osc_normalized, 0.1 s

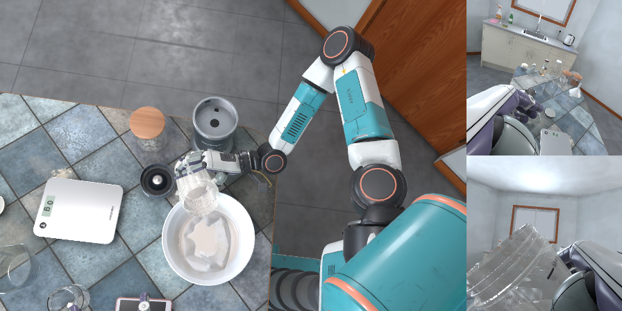R 391 -232 1053, 62 54 -57, 76 -24 60, 82, tips 16 -1 123, 20 100 120, 4 91 123, -12 92 119, -28 103 97. L 487 60 1341, 16 -81 -57, -95 -27 12, 93, tips 15 10 122, 21 -103 119, 4 -105 123, -13 -106 119, -28 -101 98. Camera 364 7 2013, -7 -33 -94, -99 -11 11

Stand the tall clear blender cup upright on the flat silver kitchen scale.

[0.000, 0.000, 0.000, 0.000, 0.000, 0.000, -0.44, 0.000, 0.000, 0.000, 0.000, 0.000, 0.000, 0.000, 0.000, 0.000, 0.000, 0.000, 0.000, 0.000, 0.000, 0.000, 0.000, 0.000, 0.000, 0.000, 0.000, 0.000, -1.00, 0.000, 0.000, 0.000, 0.000, 0.000, 0.000, 0.000, 0.000, 0.000, 0.000, 0.000, 0.000, 0.000, 0.000, 0.000]
